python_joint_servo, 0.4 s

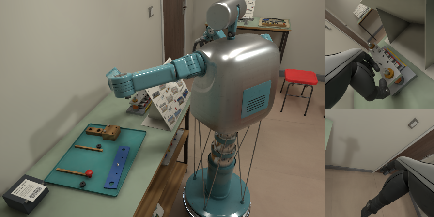R joints 48 18 -23 116 20 -112 30, 515 -181 242, 0 0 -100, 100 0 0, 96, tips 15 -12 123, 21 106 124, 4 106 125. L joints 58 86 -69 102 116 -46 -55, 418 392 132, 3 -3 -100, -58 81 -4, 13, tips 18 -27 107, 17 -67 108, 6 -43 74. Torso joints 346. Base. Camera -771 836 898, 72 -40 -57, -50 -86 -3
right.servo_j([0.839, 0.310, -0.395, 2.017, 0.353, -1.960, 0.527])
right.gripper.move(0.096)
right.move_thumb(0.015, -0.012, 0.123)
right.move_index(0.021, 0.106, 0.124)
right.move_middle(0.004, 0.106, 0.125)
left.servo_j([1.010, 1.496, -1.212, 1.775, 2.030, -0.799, -0.962])
left.gripper.move(0.013)
left.move_thumb(0.018, -0.027, 0.107)
left.move_index(0.017, -0.067, 0.108)
left.move_middle(0.006, -0.043, 0.074)
torso.move(0.346)
base.move(0.000, 0.000, 0.000)

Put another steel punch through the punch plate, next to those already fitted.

right.servo_j([0.839, 0.310, -0.396, 2.017, 0.352, -1.960, 0.527])
left.servo_j([0.895, 1.729, -1.350, 1.745, 2.347, -0.547, -1.164])
left.move_thumb(0.017, -0.026, 0.106)
